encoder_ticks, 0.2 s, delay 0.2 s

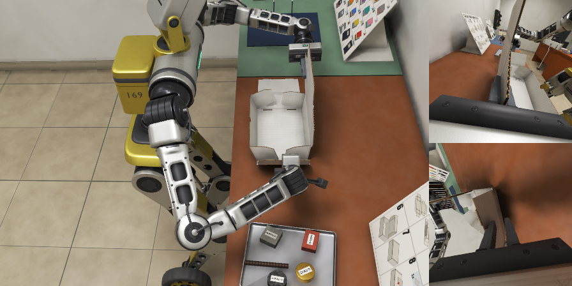R joints 18 54 -29 111 -83 71 -153, 368 -157 97, -1 74 -68, 2 -68 -74, 19. L joints 30 57 -38 85 141 -72 86, 436 200 165, 3 -98 -21, -100 -2 -3, 3. Torso joints 386. Base. Camera 298 -1066 1221, -11 67 -74, 99 8 -7
2252,2661,1717,3309,1100,2854,312,19,2387,2691,1616,3016,3651,1226,3030,3,386,0,0,2048

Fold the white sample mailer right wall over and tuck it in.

2295,2639,1685,3345,1045,2863,396,32,2386,2690,1616,3016,3652,1227,3030,0,386,0,0,2048
